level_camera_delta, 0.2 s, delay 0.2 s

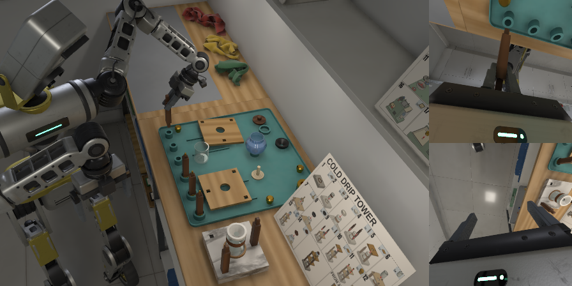R -230 844 658, 0 100 0, 77 0 63, 110. L -138 1038 1276, -58 79 -19, 32 0 -95, 19. Base. Camera 1205, 3 69 72, 100 -4 0

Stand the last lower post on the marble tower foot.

L499490500500500500482 B500500500
